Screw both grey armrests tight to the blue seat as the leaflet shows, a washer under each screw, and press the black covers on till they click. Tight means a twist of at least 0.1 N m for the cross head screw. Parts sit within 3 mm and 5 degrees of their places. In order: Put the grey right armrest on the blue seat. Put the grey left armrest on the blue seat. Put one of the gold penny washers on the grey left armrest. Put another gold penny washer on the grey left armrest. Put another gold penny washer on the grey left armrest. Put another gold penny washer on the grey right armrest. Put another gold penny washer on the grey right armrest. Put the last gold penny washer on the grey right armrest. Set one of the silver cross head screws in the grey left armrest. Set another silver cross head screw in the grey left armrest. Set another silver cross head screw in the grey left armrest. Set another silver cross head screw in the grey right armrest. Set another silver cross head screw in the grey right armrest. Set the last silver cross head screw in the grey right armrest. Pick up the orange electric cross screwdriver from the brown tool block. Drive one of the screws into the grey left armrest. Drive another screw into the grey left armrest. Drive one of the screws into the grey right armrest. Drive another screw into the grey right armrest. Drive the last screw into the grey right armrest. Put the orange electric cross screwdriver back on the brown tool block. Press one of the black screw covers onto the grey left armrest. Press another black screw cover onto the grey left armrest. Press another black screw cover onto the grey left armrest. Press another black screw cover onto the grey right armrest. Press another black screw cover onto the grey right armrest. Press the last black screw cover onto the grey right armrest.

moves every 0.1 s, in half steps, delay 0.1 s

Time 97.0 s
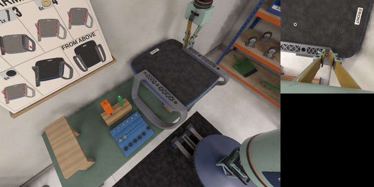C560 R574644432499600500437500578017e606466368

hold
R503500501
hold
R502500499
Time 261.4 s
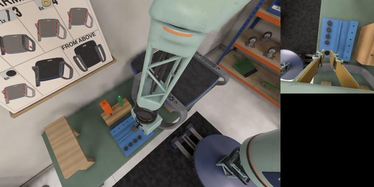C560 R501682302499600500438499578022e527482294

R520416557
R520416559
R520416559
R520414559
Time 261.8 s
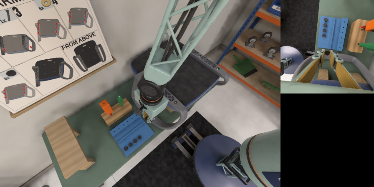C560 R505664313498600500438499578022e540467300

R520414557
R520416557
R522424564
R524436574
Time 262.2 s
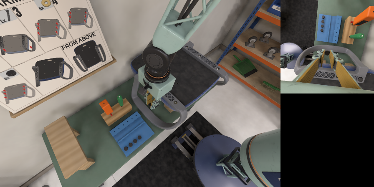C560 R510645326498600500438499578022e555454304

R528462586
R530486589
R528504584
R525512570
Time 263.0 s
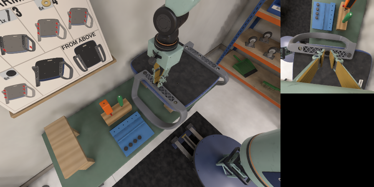C560 R519640353499600499438501578022e566453320

hold
R499502498
R500506500
R500508500
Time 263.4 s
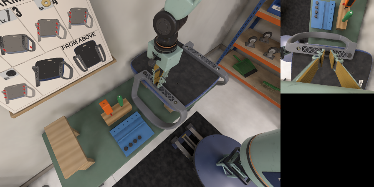C560 R519642353499600500438500578022e565453320

R500510500
R500510500
R500508500
R500510500
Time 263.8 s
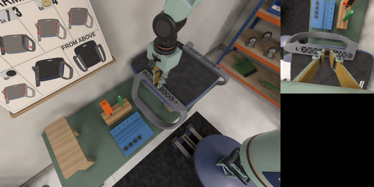C560 R519643353500600500438500578022e564454321

R498512501
R497514499
hold
hold
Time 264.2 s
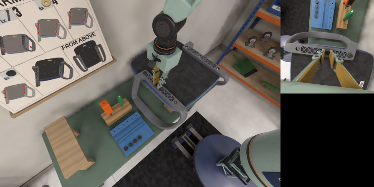C560 R519643353500600500438500578022e564455321

R500510500
R500504500498500501514
hold
hold
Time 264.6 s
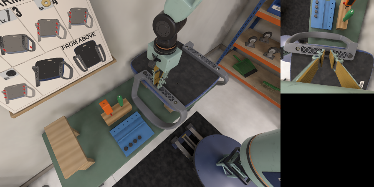C560 R519643353499600500438500578022e564455321

R500502500
R499498498
R496484495
R493468488
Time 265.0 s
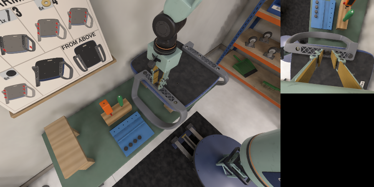C560 R519644353500600500438500578036e564455321

R485466467
R477480445
R466494423
R464504411
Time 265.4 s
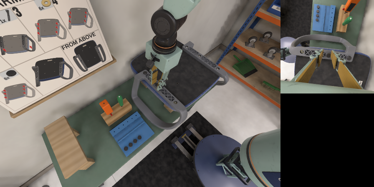C560 R516638347499600500438500578037e565450315

R461528410
R463552415
R466570423
R470576428
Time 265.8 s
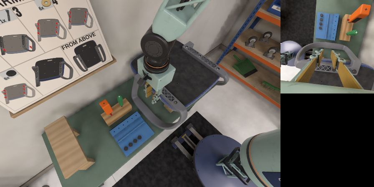C560 R508643328500600501438499578037e555453304

R472578432
R472582433
R472580432
R470580432
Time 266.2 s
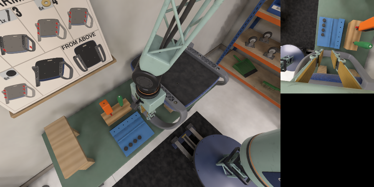C560 R502659313501600501438500578037e541465297

R470578432
R473580435
R476582443
R480580454
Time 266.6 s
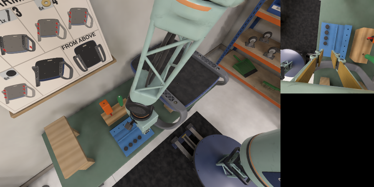C560 R496676299501600500438500578037e528479289

R487568473
R495552487
R499528496
hold
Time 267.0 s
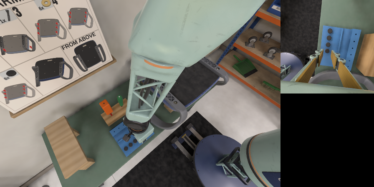C560 R493691292501600500438500578037e520491285

hold
hold
R500502500
hold
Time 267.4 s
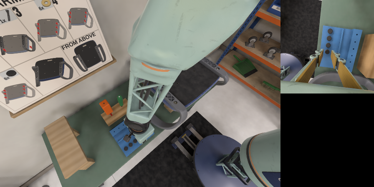C560 R493692292500600500438500578037e519492286

R500502500
hold
hold
R501512502
R501522502
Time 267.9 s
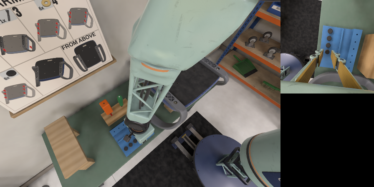C560 R493692292500600500438500578037e519492286

R500526500
R500518500
R500510500
hold
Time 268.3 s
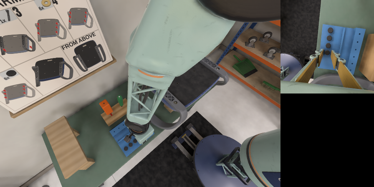C560 R494696292500600500438500578037e517497287

hold
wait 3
R500498500
hold
hold
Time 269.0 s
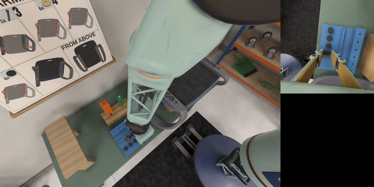C560 R494697292500600500438500578037e517497287

hold
R500500500500500500478
hold
hold
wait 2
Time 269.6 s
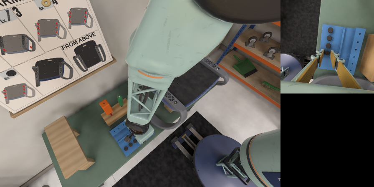C560 R494697292500600500438500578025e517497287

hold
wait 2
R498494501
R498484501
R501468502
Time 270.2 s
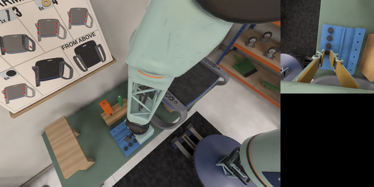C560 R493696292499600500438500578022e517496287

R506454504
R520434514
R535422525
R543418533
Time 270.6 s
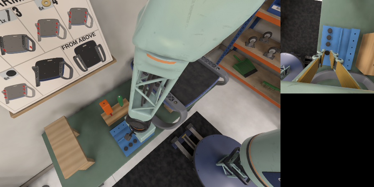C560 R495687293499600500438499578022e522487287

R548418535
R551418534
R551418534500500496500
R550418535
